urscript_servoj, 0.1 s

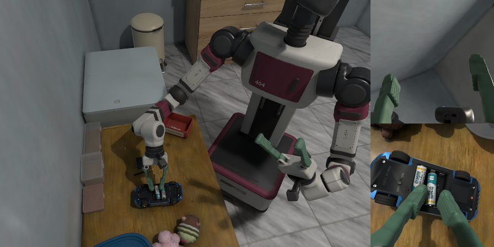R joints 17 28 83 -131 69 -42, 519 -218 61, 49 36 -79, 64 -76 5, 17. L joints 8 20 126 145 -40 38, 389 87 413, 18 -66 73, 22 75 62, 100. Torso joints 387. Camera 827 75 909, -56 -33 -76, -53 84 3
servoj([0.3004, 0.4844, 1.4431, -2.2800, 1.2091, -0.7256]) # right
rq_move(211) # right
servoj([0.1471, 0.3481, 2.2023, 2.5268, -0.7003, 0.6584]) # left
rq_move(0) # left
set_torso([0.387])

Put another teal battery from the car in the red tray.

servoj([0.3030, 0.4816, 1.4442, -2.2916, 1.2158, -0.7225]) # right
rq_move(226) # right
